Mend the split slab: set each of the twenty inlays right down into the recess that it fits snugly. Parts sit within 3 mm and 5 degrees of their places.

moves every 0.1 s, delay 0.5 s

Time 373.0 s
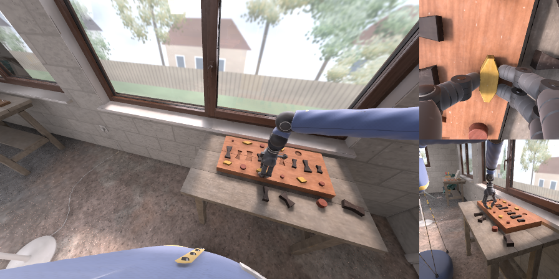C544 R580679366498600499481499402022t500477676i515522678m485521678e661547311

R508484486500509500500
R515487474500517500500
R523493460500526499500
R529498449499533499500e533504455
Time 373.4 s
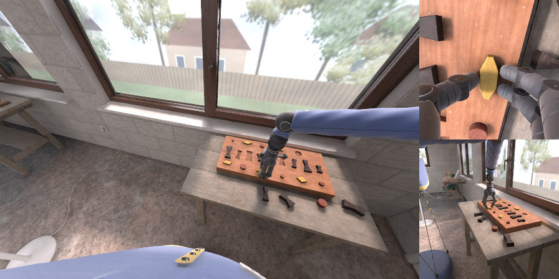C544 R580678366498600499481499402029t500473676i515525678m485525678e661547311

R531501444499535499500e534505449
R530503446500534499500e531508447
R527508454500530499500e525510453
R522511465499524500500
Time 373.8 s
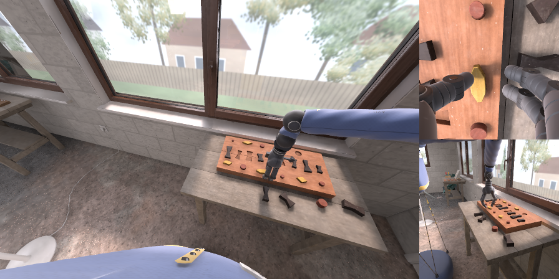C544 R585673358499600500462499408042t500467676i515531678m485531678e666545304

R513511479499515500500
R506509490499507499500
R501502497
hold
